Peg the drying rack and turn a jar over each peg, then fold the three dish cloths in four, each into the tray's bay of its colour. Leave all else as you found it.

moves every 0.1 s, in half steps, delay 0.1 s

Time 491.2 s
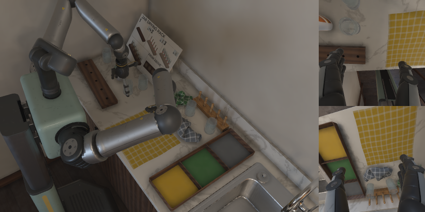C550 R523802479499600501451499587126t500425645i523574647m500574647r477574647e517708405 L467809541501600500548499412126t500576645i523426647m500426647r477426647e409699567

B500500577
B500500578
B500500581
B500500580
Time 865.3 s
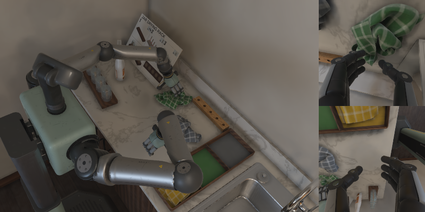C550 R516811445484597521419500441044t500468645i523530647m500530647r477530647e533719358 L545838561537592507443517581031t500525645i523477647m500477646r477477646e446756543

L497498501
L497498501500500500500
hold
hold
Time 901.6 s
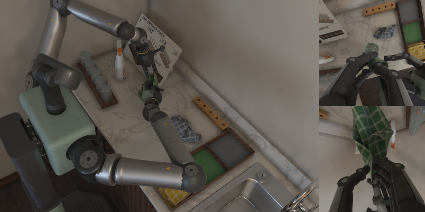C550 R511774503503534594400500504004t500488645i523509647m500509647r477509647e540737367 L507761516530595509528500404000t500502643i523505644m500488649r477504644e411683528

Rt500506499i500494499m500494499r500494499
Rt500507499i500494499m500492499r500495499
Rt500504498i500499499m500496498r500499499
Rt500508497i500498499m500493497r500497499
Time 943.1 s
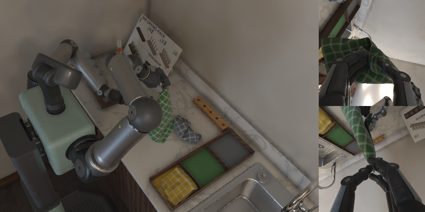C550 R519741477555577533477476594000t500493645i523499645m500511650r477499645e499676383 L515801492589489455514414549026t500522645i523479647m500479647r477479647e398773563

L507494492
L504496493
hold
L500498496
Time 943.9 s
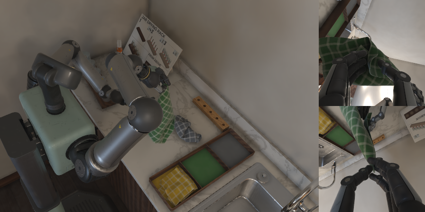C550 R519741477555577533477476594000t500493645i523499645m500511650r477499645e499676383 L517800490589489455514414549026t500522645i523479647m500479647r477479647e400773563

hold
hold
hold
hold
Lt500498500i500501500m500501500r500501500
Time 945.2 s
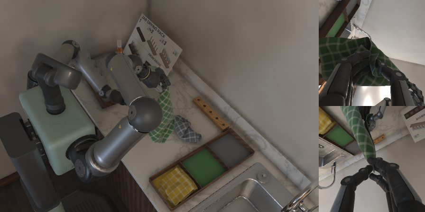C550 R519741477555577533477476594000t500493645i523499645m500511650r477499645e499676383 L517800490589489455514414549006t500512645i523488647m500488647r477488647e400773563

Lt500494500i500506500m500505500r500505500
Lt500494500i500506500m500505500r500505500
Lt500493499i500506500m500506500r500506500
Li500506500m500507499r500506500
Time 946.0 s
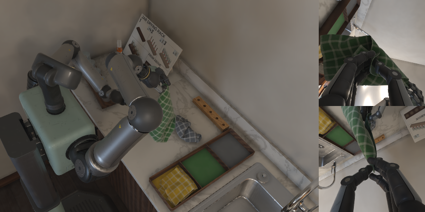C550 R519741477555577533477476594000t500493645i523499645m500511650r477499645e499676383 L517800490589489455514414549000t500507647i523499646m500490648r477498646e400773563

hold
hold
hold
hold
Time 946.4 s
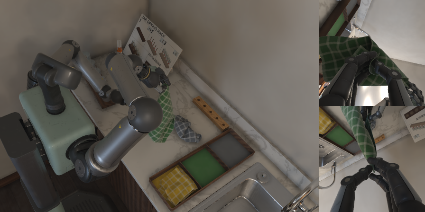C550 R519741477555577533477476594000t500493645i523499645m500511650r477499645e499676383 L517800490589489455514414549000t500506646i523502645m500489648r477500645e400773563

hold
hold
hold
hold
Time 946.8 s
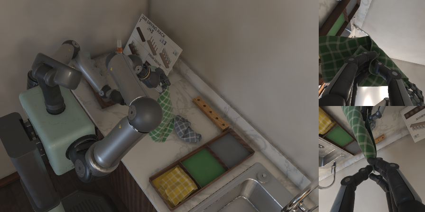C550 R519741477555577533477476594000t500493645i523499645m500511650r477499645e499676383 L517800490589489455514414549000t500506646i523502645m500489648r477500645e400773563

hold
hold
hold
hold
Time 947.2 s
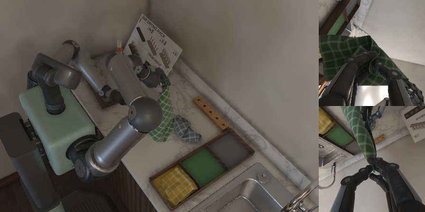C550 R519741477555577533477476594000t500493645i523499645m500511650r477499645e499676383 L517800490589489455514414549000t500506646i523502645m500489648r477500645e400773563

hold
hold
hold
hold
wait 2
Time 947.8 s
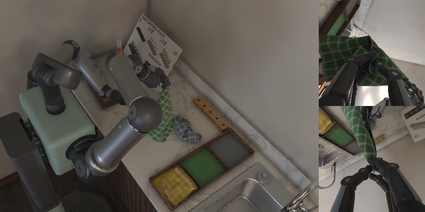C550 R519741477555577533477476594000t500493645i523499645m500511650r477499645e499676383 L517800490589489455514414549000t500506646i523502645m500489648r477500645e400773563

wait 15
R500500496500498500500 L497498501501500503500
R503500495497492501500 L494498506503498506500
R507502492496486500500 L494496510503498511500e491470508
R509504492494482499500 L493496512501498514500
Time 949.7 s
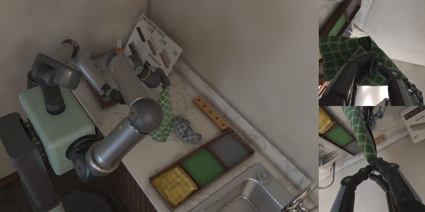C550 R520741477554577534474477594000t500493645i523499645m500511650r477499645e500676382 L516800491589491456516414549000t500506646i523502645m500489648r477500645e399772563

R512506491493476501500e519512474 L492496518503496520500
R512508491491472500500 L490496522503496523500
R513506489491470500500 L488492525505494524500
R513508489491470500500 L487492523505494524500
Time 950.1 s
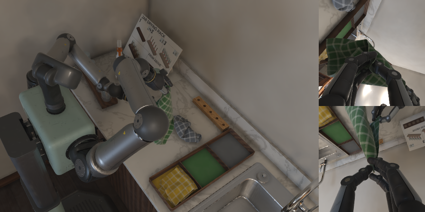C550 R522743476548579539458482589000t500493645i523499645m500511650r477499645e504679376 L515800496591504458526417548000t500506646i523502645m500488648r477500645e394764565

R515510490491472500500 L490492522502496524500
R515512490491472500500 L490492522502496524500
R514512492491470500500 L490490522504496525500
R514510492491470500500 L490490522504496525500
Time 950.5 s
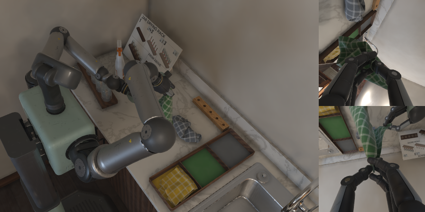C550 R526745474539581543439488579000t500493645i523499645m500511650r477499645e509684370 L512799501590521462539421548000t500505646i523502645m500488649r477500645e388755567

R514512492491472500500 L490488522503496523500
R513514493489472499500e510514490 L490488522505496524500
R513514493489470499500e509512492 L490488522504496525500m500512496
R512512495491470500500 L492486523504496525500
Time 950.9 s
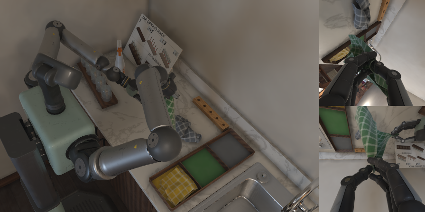C550 R529748473530584544423494564000t500493645i523499645m500511650r477499645e513688367 L510797507586538465551428548000t500504646i523502645m500487649r477500645e384746566

R513514493491472500500 L493486521504494525500
R513518493491470500500 L494486519504494525500
R512518495491470500500 L494486519502496524500
R512518495491472500500 L492484518502496524500
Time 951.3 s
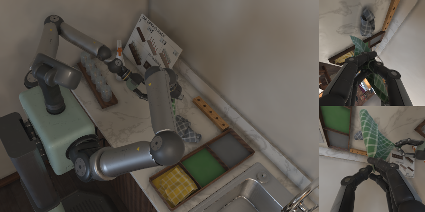C550 R532752472521587544411499545000t500493645i523499645m500511650r477499645e516691365 L509795512578554470562438548000t500503645i523502645m500487649r477500645e385738566

R511518497491472500500 L492484518505496524500
R510518499491470500500 L492482518505496524500e526452487
R510518499490472497500 L493482517504494525500e528454486
R510520499489472499500 L495482518504494525500e531458485
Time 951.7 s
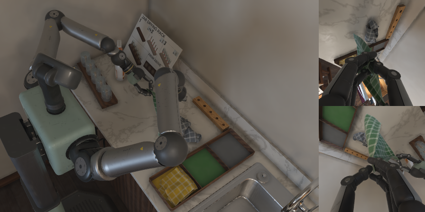C550 R535757472511591541402502521000t500493645i523499645m500511650r477499645e519693367 L507791517567570474571450550000t500503645i523502645m500487649r477500645e390726563

R510520499491472500500 L495482518502496524500
R511520501491470500500e503496523 L496482516503496523500
R508520502491470500500 L495482513505494524500
R508520502491472500500 L495480513504494525500
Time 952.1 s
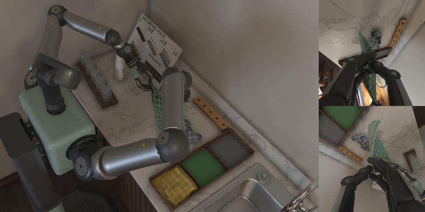C550 R537762472504593537400503501000t500493645i523499645m500511650r477498645e519693371 L506789521556580477577461551000t500503645i523502645m500487649r477500645e394721561

R509524500489472499500 L497478514504496525500
R508522502490470497500 L497480514504496525500
R507524504492470498500 L497480514504496525500
R506524506491472500500 L498480512503494523500
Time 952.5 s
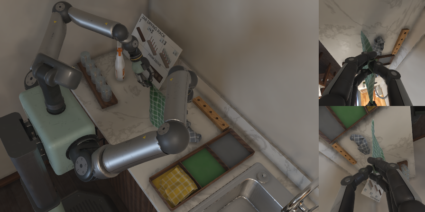C550 R539767473498595530402504479000t500493645i523499645m500511650r477498645e520693377 L505785524541589481581475554000t500503645i523502645m500486649r477500645e402713556

R506522506491472500500e511510545 L499478511503494523500
R505522507491472500500e511512545 L497480510503496523500
R504522505491474500500 L499480506504496521500
R504518505492478498500e504506541 L501482507503496520500
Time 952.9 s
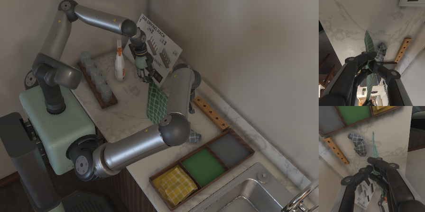C550 R541772475492597522409502458000t500493645i523499645m500511650r477498645e521694385 L504781527525595483582488556000t500503645i523502645m500486649r477500645e411706550

R502512505495482497500e505510535 L499486506503498515500
R500512504496484500500e506510531 L498488503502498513500
R499508502496488500500e502506524 L496490503501498510500
R500506500497492498500 L499492502502498505500
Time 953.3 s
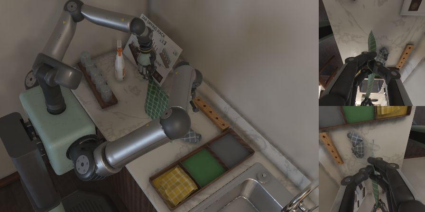C550 R542776476490598516417501445000t500493645i523499645m500511650r477498645e522695392 L504778528513598485582498558000t500502645i523502645m500486650r477500645e418701544

L498496499
hold
R496498500
hold
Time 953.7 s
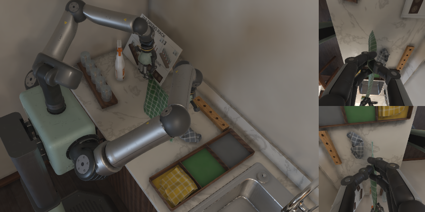C550 R542777476490599514419500442000t500493645i523499645m500511650r477498645e522695394 L504777529511598486581499559000t500502645i523502645m500486650r477500645e420700542

hold
hold
L498500499
L497500501
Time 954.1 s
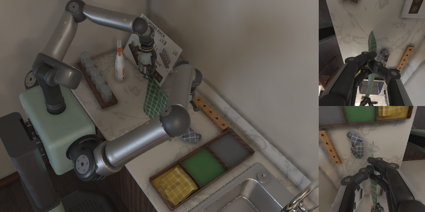C550 R542777476490599514419500442000t500493645i523499645m500511650r477498645e522695394 L504777529511598486581499559000t500502645i523502645m500486650r477500645e420700542

hold
hold
L497498498
hold
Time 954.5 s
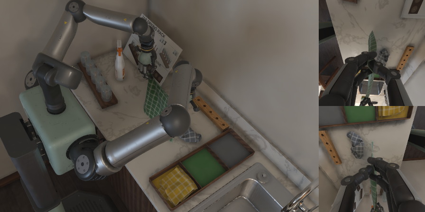C550 R542777476490599514419500442000t500493645i523499645m500511650r477498645e522695394 L504777529511598486581499558000t500502645i523502645m500486650r477500645e420701542

hold
hold
hold
hold
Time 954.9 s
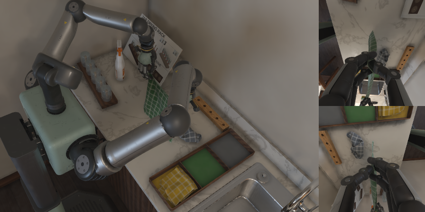C550 R542777476490599514419500442000t500493645i523499645m500511650r477498645e522695394 L504777529511598486581499558000t500502645i523502645m500486650r477500645e420701542

hold
hold
hold
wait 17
R497504496 L497504498
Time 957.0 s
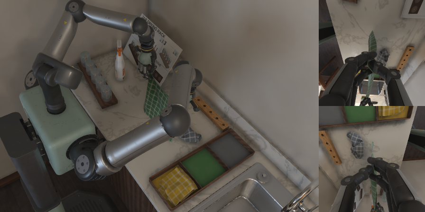C550 R542777476490599514419500442000t500493645i523499645m500511650r477498645e522695394 L504777529511598486581499558000t500502645i523502645m500486650r477500645e420701542

R497512494 L494512499
R494518490 L489518499
R489520487 L483520493
R480522482 L476524486
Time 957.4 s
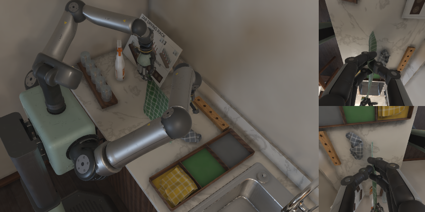C550 R541781475490599514419500442000t500493645i523499645m500511650r477498645e523697392 L502781529511598486581499559000t500502645i523502645m500486650r477500645e419702544

R474526476 L470526483
R470524476 L468522480
R468522475 L464520478
R466518474 L464518478
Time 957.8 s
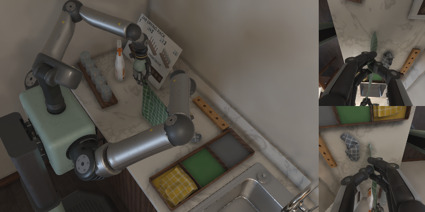C550 R536786471490599514419500442000t500493645i523499645m500511650r477498645e525699388 L497786525511598486581499559000t500502645i523502645m500486650r477499645e415705547

R466518474 L465518476499500502500e486504508
R466518474 L465518476
R466520474 L465518476
R466518474 L465518476
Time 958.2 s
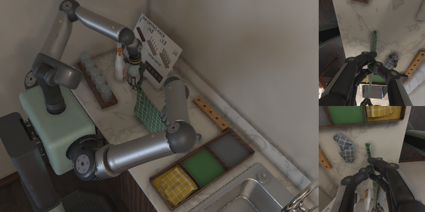C550 R529790466490599514419501442000t500493645i523499645m500511650r477498645e527701382 L490790520510598486581500559000t500502645i523502645m500486650r477499646e411706550

R466518474e503506483 L464520478
R465520476e502506485 L464520478
R469522478e504508489 L466522479
R471526479e508512491 L468526480
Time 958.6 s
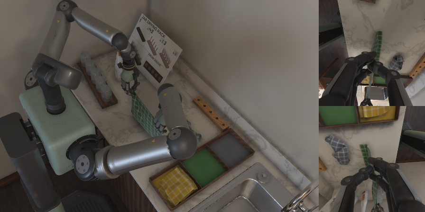C550 R521796460490599514419501442000t500493645i523499645m500511650r477498645e528703377 L482796514510598486581500559000t500502645i523502645m500486650r477499646e407709553

R473530478e508514493 L471530482
R477532480e509514496 L475532484
R478534483e510514499 L477532485
R478536483e510516499 L477534485
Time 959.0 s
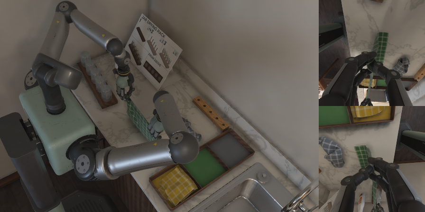C550 R517802457490599514419501442000t500493645i523499645m500511650r477498645e529705376 L478802511510598486581500559000t500502645i523502645m500486650r477499646e406711555

R478534483e509516500 L477536485
R478534483499498502500e511516501 L475536484
R478534483e512514500 L476534486
R478536483500500500500 L476534486
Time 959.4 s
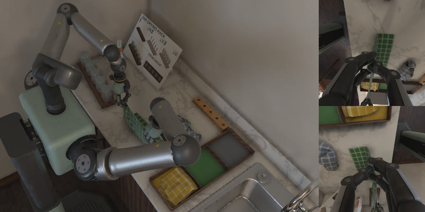C550 R512810454490598514419500441000t500493645i523499645m500511650r477498645e531708375 L473810507510598486581500559000t500502645i523502645m500486650r477499646e406715556

R478534483 L477534485
R478534483e515530502 L477536485
R478534483e521542500 L477534485
R481530485 L479530488
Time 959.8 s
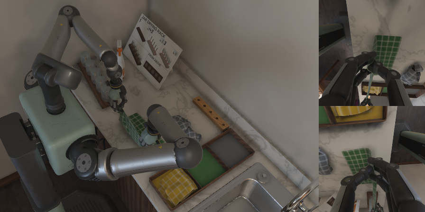C550 R507819450490599514419500442000t500493645i523499645m500511650r477498645e535715376 L468819504510598486581500559000t500502645i523502645m500486650r477499646e407720558

R484524488 L483524490
R487518490 L486518492
R491512492 L490512494
hold
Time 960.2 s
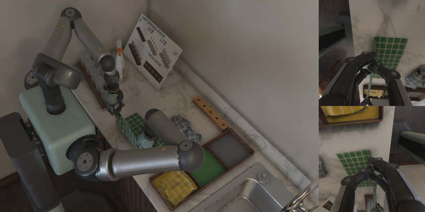C550 R504823448490599514419500442000t500493645i523499645m500511650r477498645e536718376 L465823502510598486581500559000t500502645i523502645m500486650r477499646e408722559

L497502498
hold
hold
hold
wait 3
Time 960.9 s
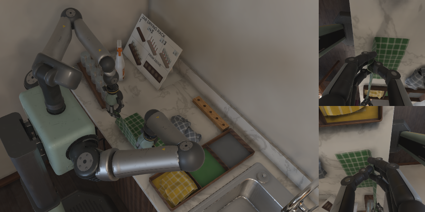C550 R504823448490599514419500442000t500493645i523499645m500511650r477498645e536718376 L465823502510598486581500559000t500502645i523502645m500486650r477499646e408723559

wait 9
R503500502 L503500504
R508500507499500502500 L507500508500500504500
R514502512495498504500 L514502512499500506500
R521504516495498504500 L519504515498500508500e516498495
R527506522494500506500 L521506519497498510500e520498493
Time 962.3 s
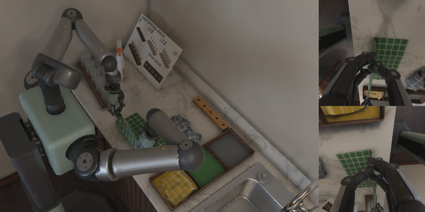C550 R507824450488599512419497441000t500493645i523499645m500511650r477498645e536719379 L467824504507599485581503559000t500502645i523502645m500486650r477499646e411723558

R529506526493500505500 L524506523496498511500e522502494
R529506526493498505500 L526508524494498510500e525508493
R529506526492498507500 L527512522494498510500
R530510524492500507500 L525516521494500510500
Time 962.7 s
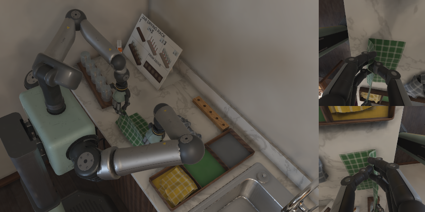C550 R512825455484598507420491441000t500493645i523499645m500511650r477498645e537719385 L472826508500598482580511559000t500502645i523502645m500486650r477499646e414723557

R530514524493500508500 L523516520495500509500
R527518525493498508500 L523518520496498507500
R526520524494498506500 L523520520496498507500
R526520524494498506500 L521522519496498507500
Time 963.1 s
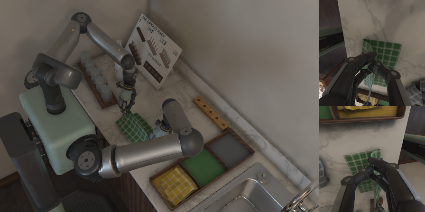C550 R520829461477597500422482441000t500493645i523499645m500511650r477498645e537723395 L479830513492597477578520559000t500502645i523502645m500486650r477499646e422727555

R527522522493500508500 L520522518494500506500
R525526521495500509500 L521522516494500506500
R522526522496498507500e502536542 L521524516496498507500
R520528521494498506500 L519526515496498507500
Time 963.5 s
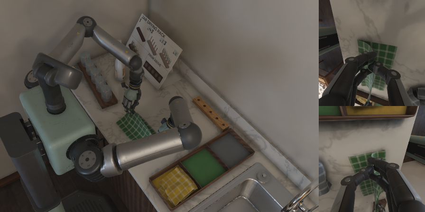C550 R525834466472596496423475441000t500493645i523499645m500511650r477498645e537726402 L483835517488596473577526558000t500502645i523502645m500486650r477499646e427730554

R520530518494500506500 L517528514494498506500
R518532517494500506500 L515528513494500506500
R518530517496498507500e491540548 L514528512497500505500
R514530515496498507500e493544542 L512526511497498505500
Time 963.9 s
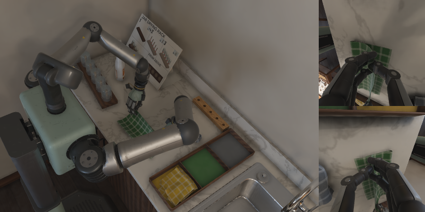C550 R530841470467594492425468442000t500494645i523499645m500511650r477498645e536733412 L487841521483594469575533558000t500502645i523502645m500486650r477499645e433735551

R510528510497500505500e489540540 L511524509
R507522508 L508520507499500502500
R504516505497500501500 L503516504499500502500e515530494
R503514504 L500512500499500502500e511524497
